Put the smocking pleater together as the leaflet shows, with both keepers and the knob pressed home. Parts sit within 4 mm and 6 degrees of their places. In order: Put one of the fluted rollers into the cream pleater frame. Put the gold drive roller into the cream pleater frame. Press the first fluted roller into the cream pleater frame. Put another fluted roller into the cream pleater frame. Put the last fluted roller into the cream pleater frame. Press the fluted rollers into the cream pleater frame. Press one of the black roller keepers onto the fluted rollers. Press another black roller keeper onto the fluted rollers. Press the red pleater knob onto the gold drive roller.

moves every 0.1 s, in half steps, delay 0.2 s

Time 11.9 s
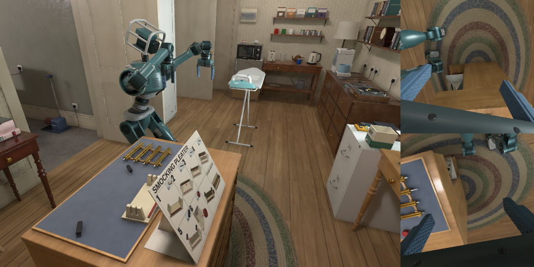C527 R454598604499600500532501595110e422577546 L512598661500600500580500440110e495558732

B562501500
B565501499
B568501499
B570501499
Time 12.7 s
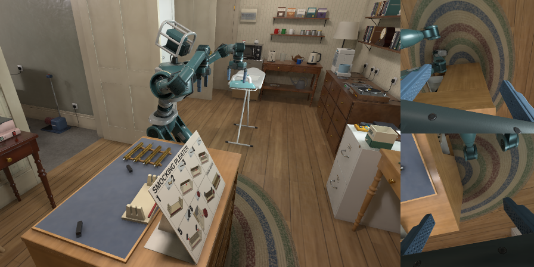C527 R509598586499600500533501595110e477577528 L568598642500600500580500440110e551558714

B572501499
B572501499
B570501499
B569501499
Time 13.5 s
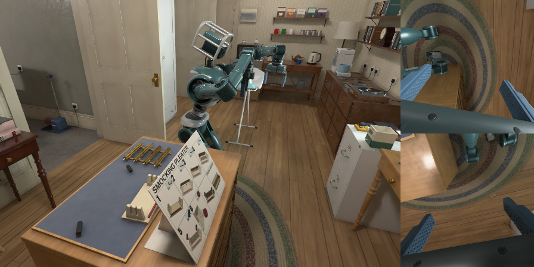C527 R564598568499600500533501594110e528577511 L623598624500600500580500440110e603558697

B552501499
B548500499
B543500500
B539501500
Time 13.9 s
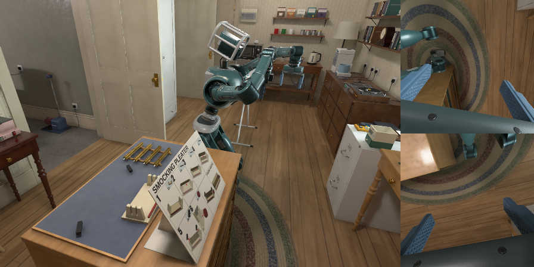C527 R589598560499600500533501594110e556577501 L648598615500600500580500439110e632558687

B534501500
B528500499
B522500500
B517500500
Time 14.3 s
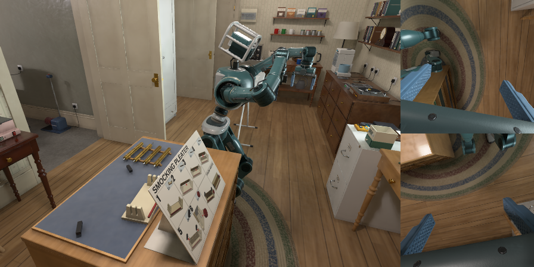C527 R604598555499600500533501594110e571577496 L663599610500600500580500439110e646558682

B511500500
hold
hold
hold
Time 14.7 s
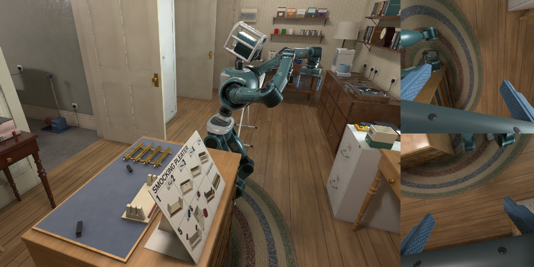C527 R609598553499600500533501594110e576577495 L668599609500600500580500439110e651558680

hold
hold
hold
R501498499503500500500
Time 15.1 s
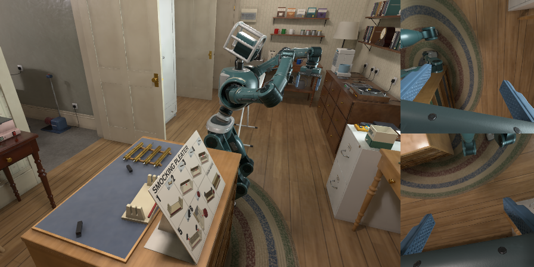C527 R608598553499600500533501594110e575577495 L667598609500600500579500439110e651558680

R503496494507502499500
R505494490511506498500
R506492486517508495500
R509488481520510492500e468526483
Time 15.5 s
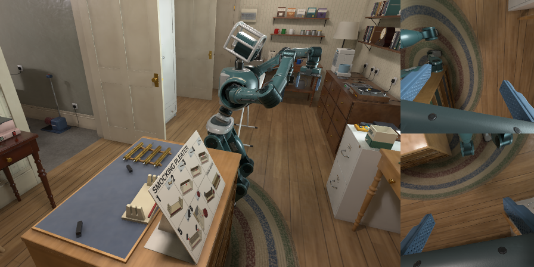C527 R609597552500600505535496593110e573579494 L667598609500600500580500439110e651558680

R512484472524514491500
R513480464529518490500
R510478452529520487500e443536480
R508478441529524484500
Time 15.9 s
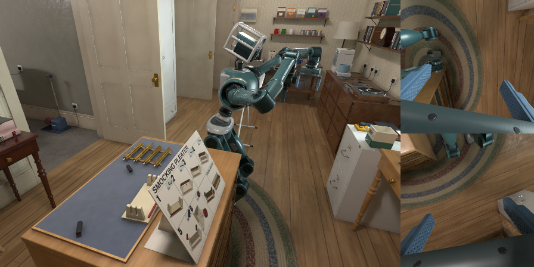C527 R611594546508597523544476587110e564584490 L667598609500600500580500439110e651558680

R508478427529530484500e421536486
R504480414529538484500
R498488401527548488500e412530497
R488502385524556497500
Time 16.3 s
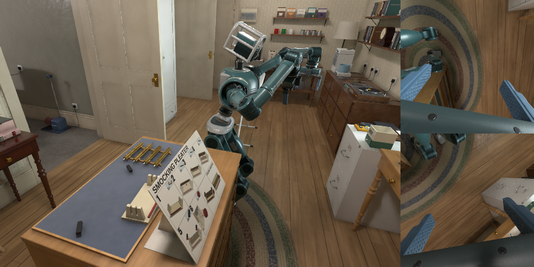C527 R613589530526588540557453567110e547592487 L667598609500600500580500439110e651558680

R482522375522566506500
R472538373518574516500
R462554377515576525500
R452562381513578532500e430478524 Le499500501
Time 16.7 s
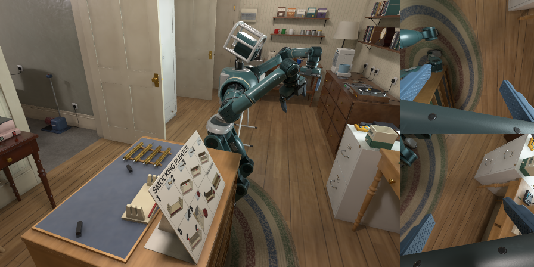C527 R609593504543583537582447524110e527595489 L667598609500600500579500439110e651557680

R440562386509578536500e438464528
R428558387504580540500e445452529
R419548395500576538500e455444531
R413536404495572535500e465438533
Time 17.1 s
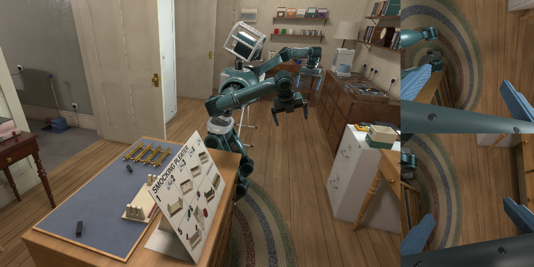C527 R596606478537591519590470467110e513588495 L667598609500600500579500439110e651557680

R410522412489570535500e476436530
R411510422486566535500e488434531
R415500429483560532500e499432528
R420490438479554530500e508436526
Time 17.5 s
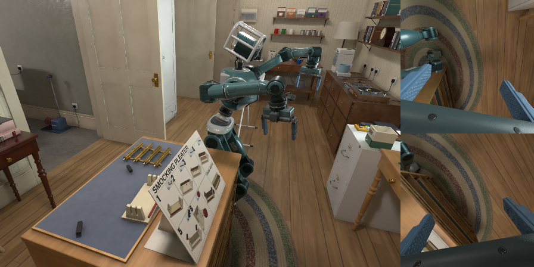C527 R577612459516599498566488426110e508574502 L667598609500600500580500439110e651557680

R427480445478550529500e513438523
R437474452478544526500e521442519
R448472459478538523500
R456470464478532520500e526456516
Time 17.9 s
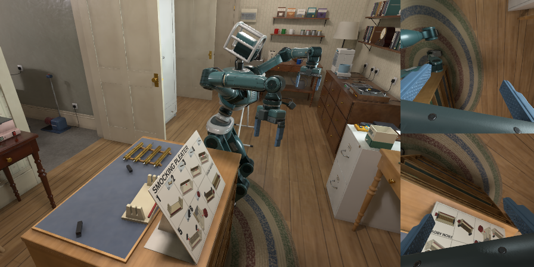C527 R561608446491598482536486408110e510560507 L667598609500600500579500439110e651557680

R466470472481526518500
R472472479482522516500e525466512
R479478484484516512500
R485482487488512508500
